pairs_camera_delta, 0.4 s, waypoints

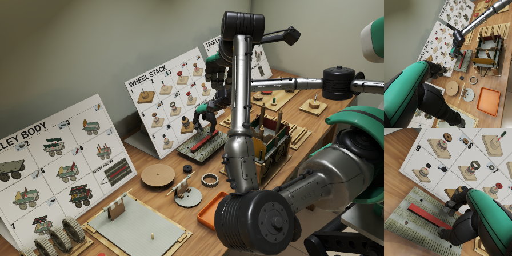R 49 10 1331, 3 85 52, -79 -30 53, 30, tips 15 24 124, 24 69 126, 6 69 125, -10 40 66, -21 39 60. L 88 -72 830, -1 83 55, 13 55 -83, 96, tips 15 12 123, 21 -106 124, 4 -106 125, -13 -107 122, -28 -104 102. Base. Camera 812, 1 -83 -55

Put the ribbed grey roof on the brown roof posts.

R: position x=-1 y=+29 z=+20 rotation rx=+0.4 ry=+0.0 rz=-0.1 grip=+1 thumb thumb_x=+0 thumb_y=+0 thumb_z=+0 middle middle_x=+0 middle_y=+0 middle_z=+0 ring ring_x=+0 ring_y=+0 ring_z=+0 little little_x=+0 little_y=+0 little_z=-1 | L: position x=+0 y=+0 z=+0 | base forward=+0 left=+0 turn_left=+0.0
